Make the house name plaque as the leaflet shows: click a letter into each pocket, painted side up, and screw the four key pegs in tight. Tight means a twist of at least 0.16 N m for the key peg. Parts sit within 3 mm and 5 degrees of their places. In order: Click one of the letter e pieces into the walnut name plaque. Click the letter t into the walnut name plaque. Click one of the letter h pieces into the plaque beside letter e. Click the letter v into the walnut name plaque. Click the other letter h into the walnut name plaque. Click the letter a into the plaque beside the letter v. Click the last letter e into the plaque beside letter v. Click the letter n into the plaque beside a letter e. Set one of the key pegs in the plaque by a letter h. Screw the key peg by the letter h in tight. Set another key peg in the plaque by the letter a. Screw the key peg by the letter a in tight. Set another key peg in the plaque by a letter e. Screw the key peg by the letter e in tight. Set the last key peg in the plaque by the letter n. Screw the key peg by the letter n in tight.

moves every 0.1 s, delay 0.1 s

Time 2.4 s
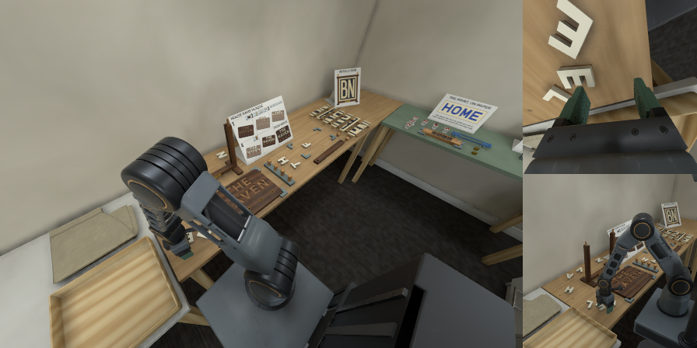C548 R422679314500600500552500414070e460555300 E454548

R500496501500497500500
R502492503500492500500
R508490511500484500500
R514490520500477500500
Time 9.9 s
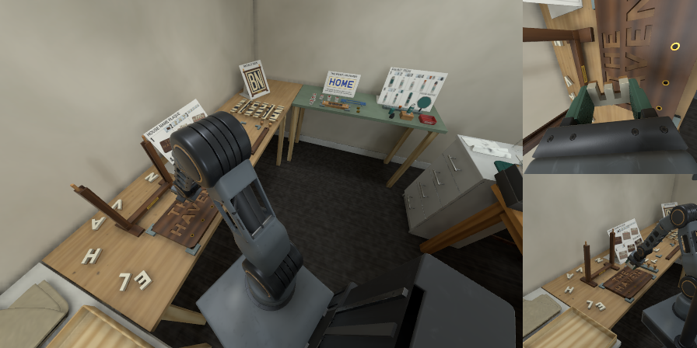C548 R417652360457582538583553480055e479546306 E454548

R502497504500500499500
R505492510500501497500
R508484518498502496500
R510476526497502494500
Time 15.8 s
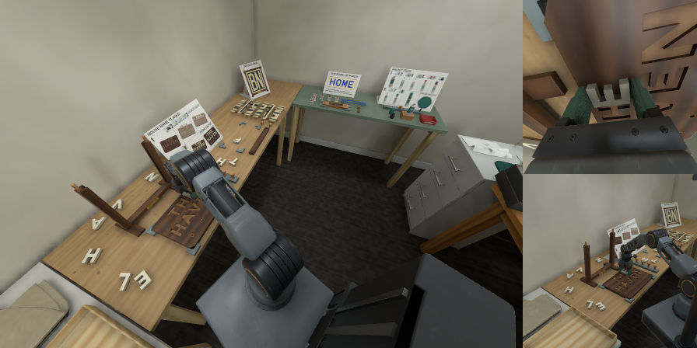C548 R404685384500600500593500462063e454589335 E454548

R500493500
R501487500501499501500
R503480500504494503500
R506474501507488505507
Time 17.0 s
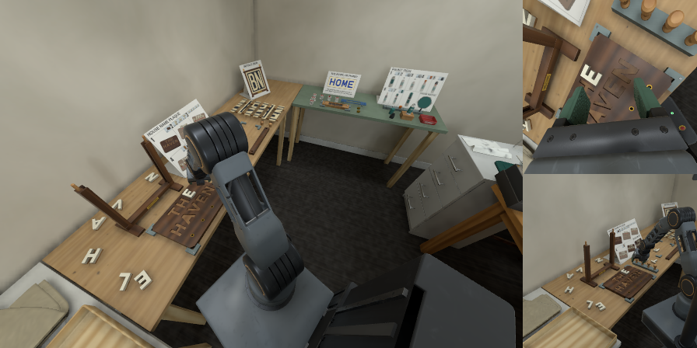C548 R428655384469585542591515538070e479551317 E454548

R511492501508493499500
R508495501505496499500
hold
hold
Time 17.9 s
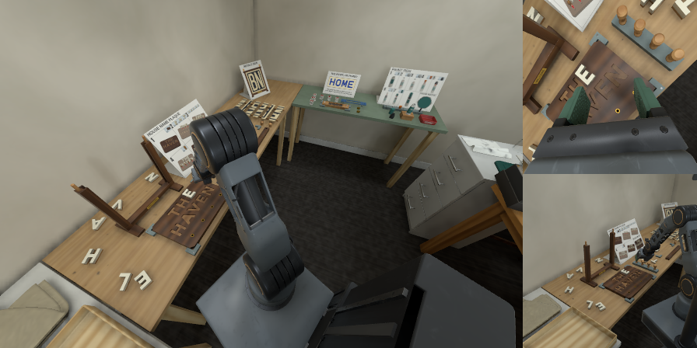C548 R431652385466582547588510546070e481549316 E454548

B529500483
B540499477
R500500501 B549499471
B557498467
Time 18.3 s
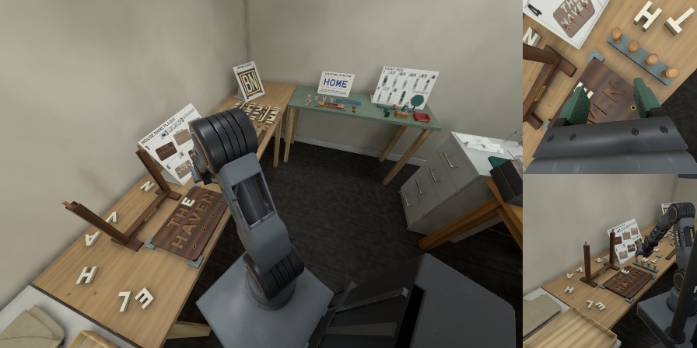C548 R431652385467582547588510546070e483549313 E454548

B563498464
B565498462
B566498461
B563498461
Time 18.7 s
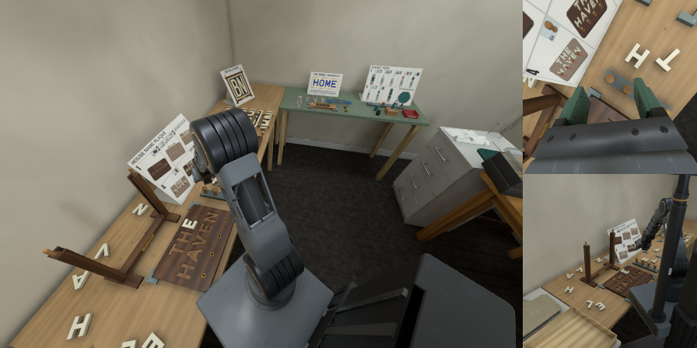C548 R431652385467582547588510546070e482549315 E454548

B558498464
B552499469
B544499474
B532499480
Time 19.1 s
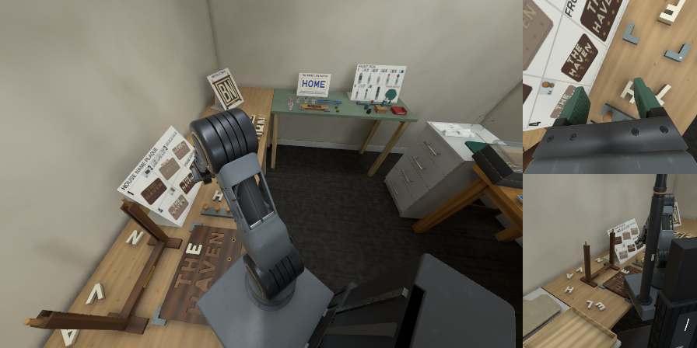C548 R432652384467582546588510546070e482549315 E454548

B520500487
B509500496
hold
hold
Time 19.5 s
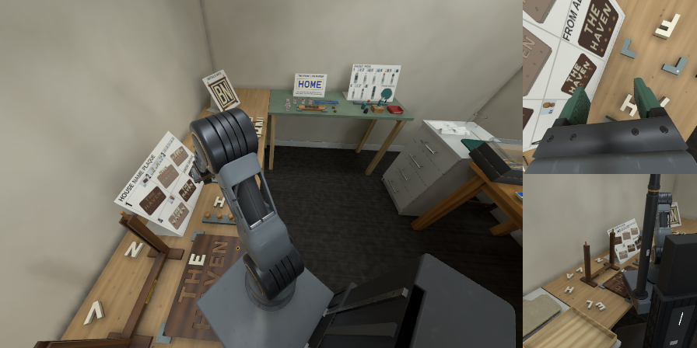C548 R431652385467582546588510546070e482549315 E454548

R500500500
hold
hold
hold
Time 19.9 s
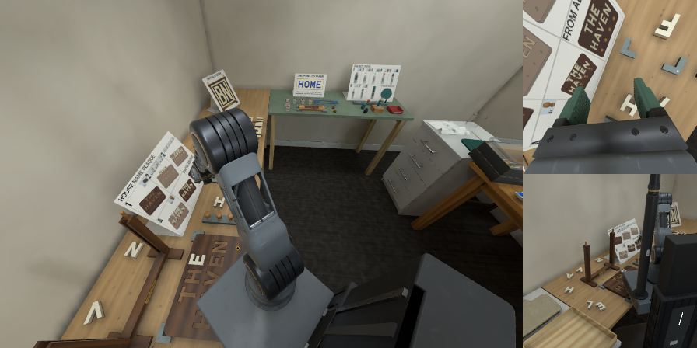C548 R431652385467582546588510546070e482549315 E454548

B500500500 E507501
E528506
E560512
E594518
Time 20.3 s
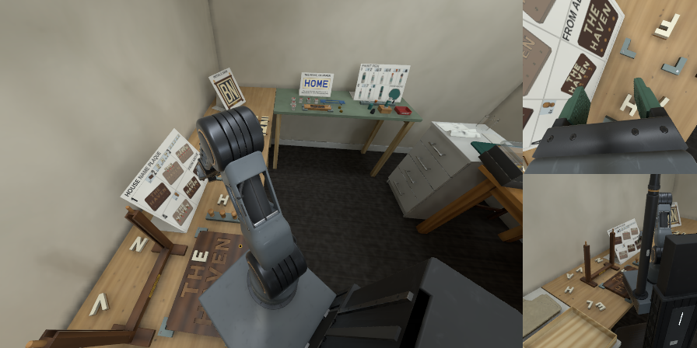C548 R441652388469582548591510540070e487549316 E457548

E622524
E640527
E645528
E637527
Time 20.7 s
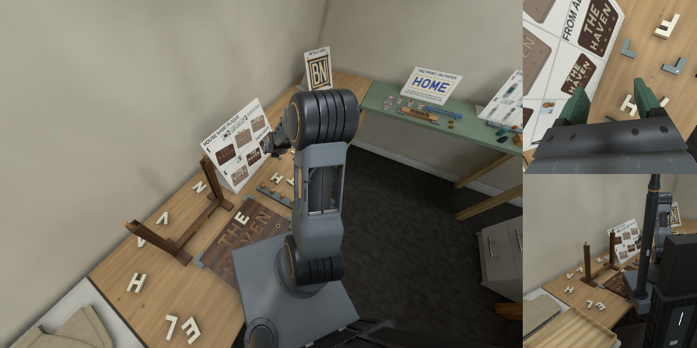C555 R538650395502582557598510483070e536547310 E491555

E616523
E585517
hold
hold
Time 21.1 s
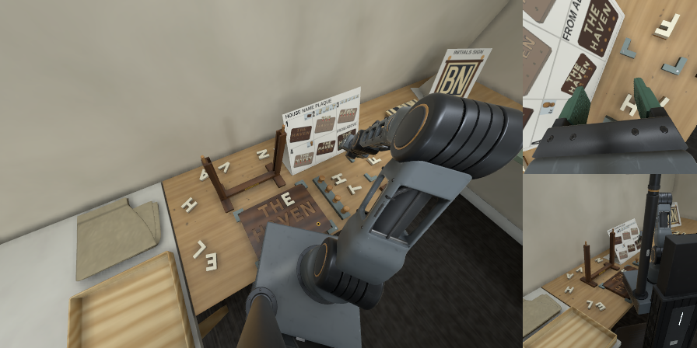C559 R598648368524582552584510446070e563545290 E514560

hold
hold
hold
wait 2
R504502499498498499500
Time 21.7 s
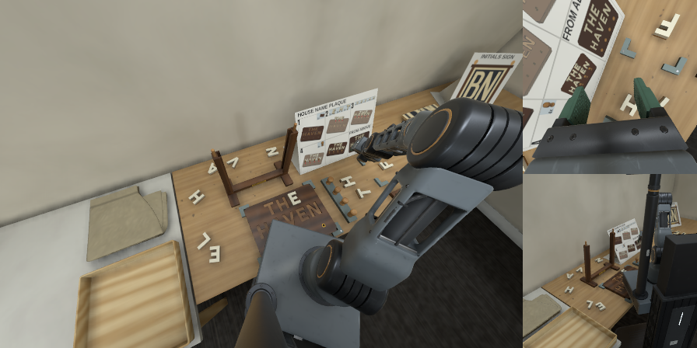C560 R605648364526582551581510442070e566545287 E517560

R509505497495496498500
R517510493490492497500
R525515487485488497500
R529523476480482497500
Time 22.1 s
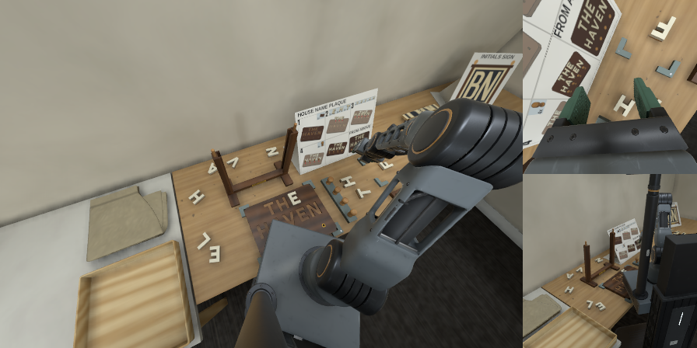C560 R610651361525586544586501449070e570548289 E517560

R529530465477477498500
R519535457476474501500
R507537453477473504500
R495536457481474507500
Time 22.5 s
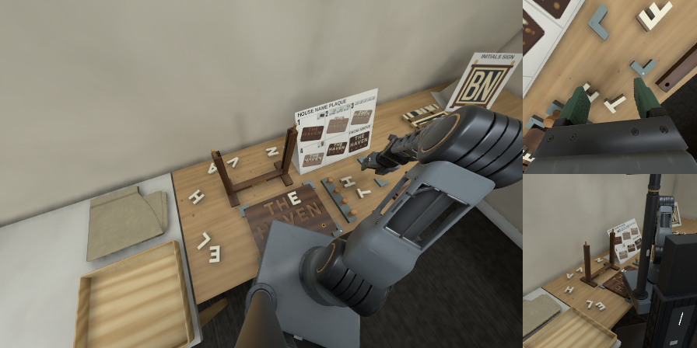C560 R619663348516596523597489478070e577552291 E517560

R489535464484476508500
R491527477489482506500
R495518489493489504500
R498508496
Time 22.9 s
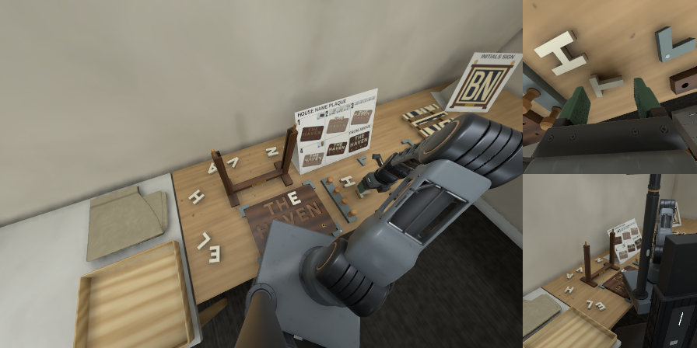C560 R617677333502600503599498514070e584559294 E517560

R499503499499499501500
hold
hold
R500505500
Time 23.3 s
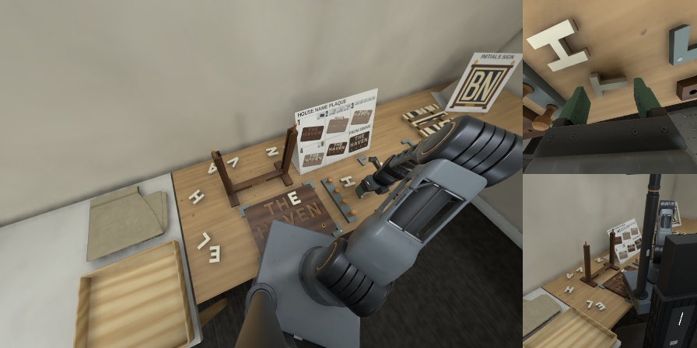C560 R616679332500600500598500518070e585560295 E517560

R500509500
R500511500
R500509500
R500507500
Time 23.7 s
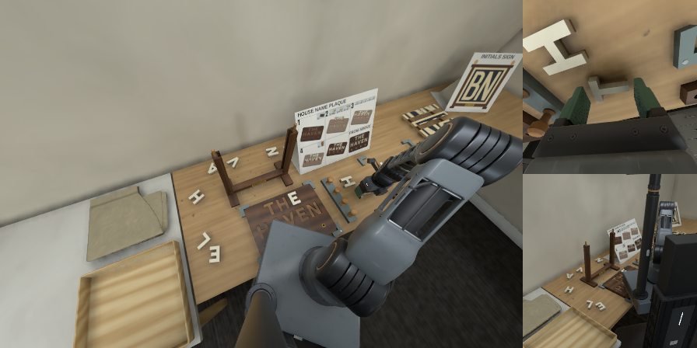C560 R616683332500600500598500518070e587563297 E517560

R500505500
R500503500
hold
hold
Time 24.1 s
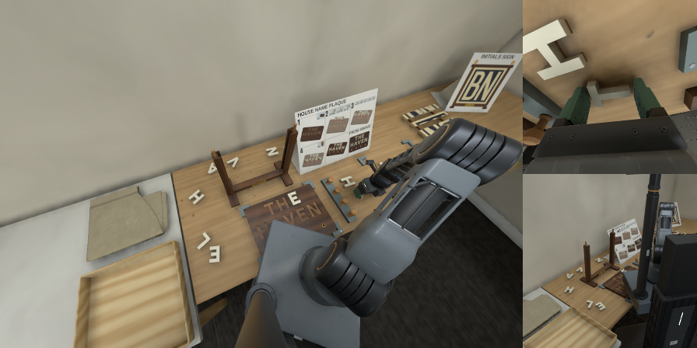C560 R616685332500600500598500518070e587564297 E517560

R500499500500500500460
R500500500500500500460
R500500500500500500460
R500500500500500500460
R500500500500500500460
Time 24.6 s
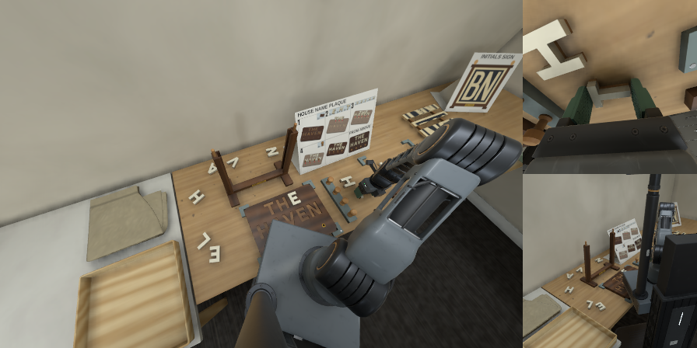C560 R616685332500600500598500518056e587564297 E517560

R500500500500500500490
R501499500500500500490
R501495500500500500490
R500491500
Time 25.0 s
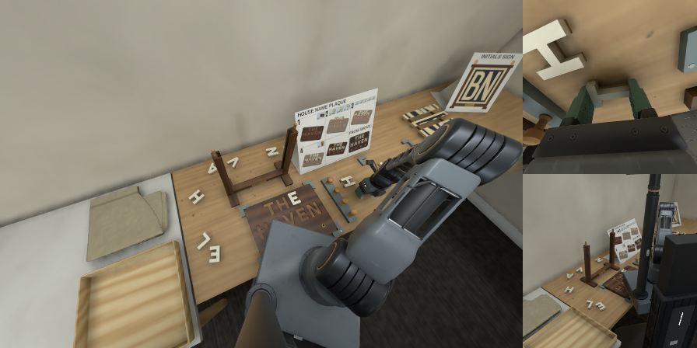C560 R616685332500600500598500518055e587564297 E517560

R499486500
R500484500
R500488500
hold
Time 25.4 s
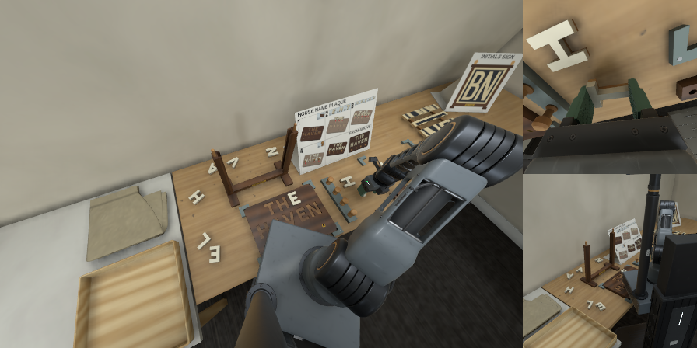C560 R616678332500600500598500518055e585560295 E517560

hold
hold
R497497504502502498500
R493493508505504496500
R485487515511507493500
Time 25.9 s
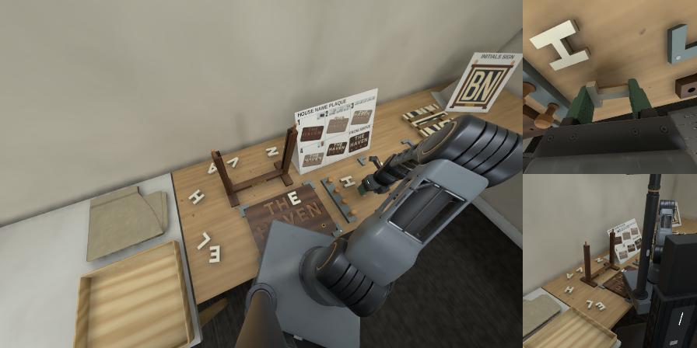C560 R615677333502600502599498516055e583558294 E517560

R477482521515511491500
R468478525518514493500
R461476525520516496500
R458478521519515500500
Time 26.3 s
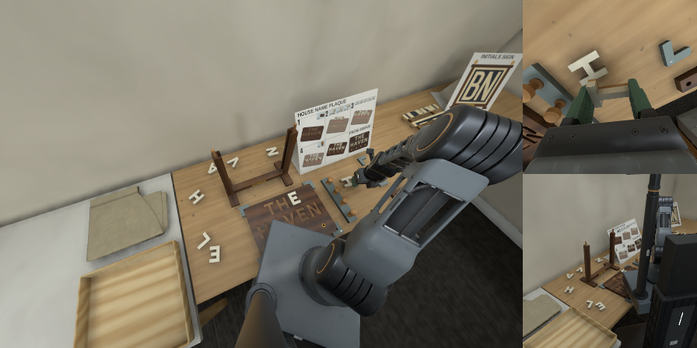C560 R604670342515596523599486496055e571550291 E517560

R456481518517514503500
R454485514514514506500
R452487510511513509500
R450490506509512511500
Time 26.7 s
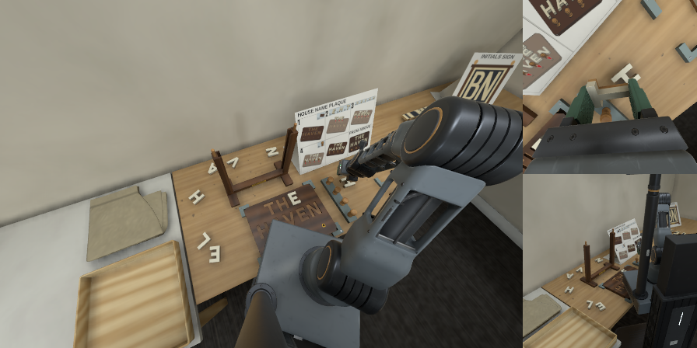C560 R585662349517589542596495473055e560544287 E517560

R449492503508511513500
R448495498505512514500
R448498493503512515500
R448502489501512515500
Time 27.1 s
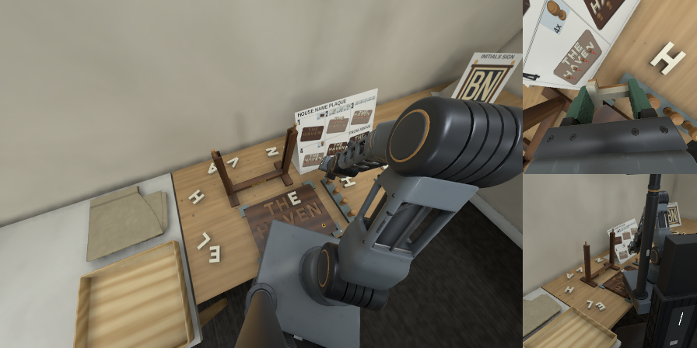C560 R564659349509587548589515456055e552541284 E517560

R448504485500512515500
R448506481498513515500
R449508478495513516500
R452510475492513515500
